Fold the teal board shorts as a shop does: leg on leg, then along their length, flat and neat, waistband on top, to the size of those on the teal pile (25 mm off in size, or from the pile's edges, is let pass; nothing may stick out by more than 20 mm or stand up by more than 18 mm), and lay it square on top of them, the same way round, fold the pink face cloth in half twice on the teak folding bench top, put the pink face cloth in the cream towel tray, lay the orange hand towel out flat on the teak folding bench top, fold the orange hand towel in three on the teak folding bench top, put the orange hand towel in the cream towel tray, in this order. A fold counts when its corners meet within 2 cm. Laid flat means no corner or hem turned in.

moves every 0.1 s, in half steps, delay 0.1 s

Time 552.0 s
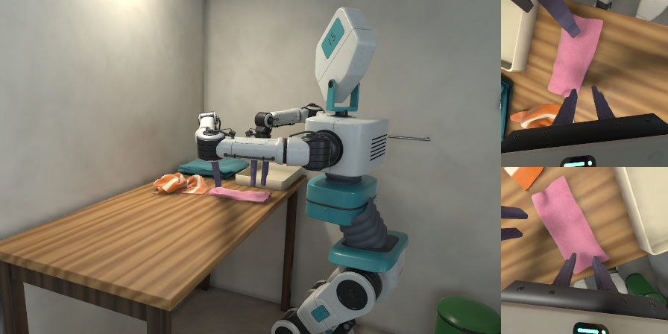C513 R508603626495600493583508556037e567533682 L467600619515597517508516402037e468546534

R504500479516472497496 L492504512502520504495
R503500477514472498500 L493504514502520504500
R501500478515472500496 L491504515502522504500
R501500478515472500500 L493504514502522504500
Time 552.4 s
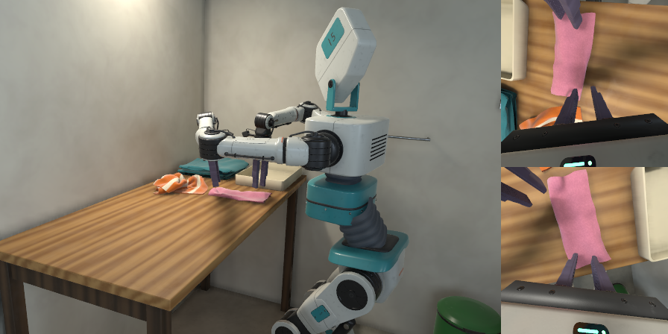C513 R508602621496600505568499573029e560530676 L465601622515598515492517402032e469546538

R500502476514472498500 L493506514502520504496
R499508472512472497500 L495514518500522504500
R499516472508472494497 L497520519500522504500
R499522477507476495500 L500524520500520504500
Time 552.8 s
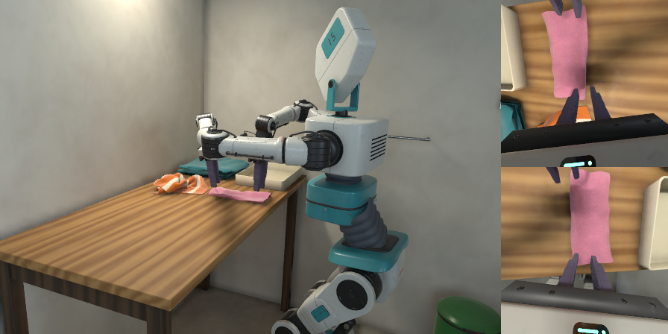C513 R508604615496599514550490586027e554528668 L464604626515598513475517405028e470546544

R499524478505480496500 L499522518500516504500
R499518483503486497500 L499516513499510503500
R498510490502492499500 L500510509499506503500
R498504496
